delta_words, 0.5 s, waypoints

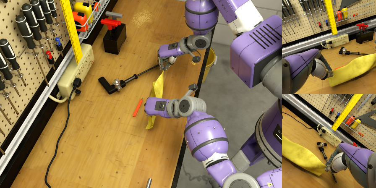R 78 948 852, -16 99 3, -97 -16 19, 0, tips 14 39 126, 18 52 126, 6 45 63, -10 43 56. L 33 947 638, -8 94 34, 97 16 -20, 0, tips 16 -40 125, 17 -55 126, 6 -45 63, -10 -43 56. Camera 1062, -1 80 60, 100 2 0

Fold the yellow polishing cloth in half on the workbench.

R right 54 down 55 near 10 tipaway 2 tipleft 9 open 1t502515495i501487495m500500501r500500500 L right 53 down 55 near 10 tipnear 9 ccw 3 tipleft 11t501488496i502512495m500500500r499500501
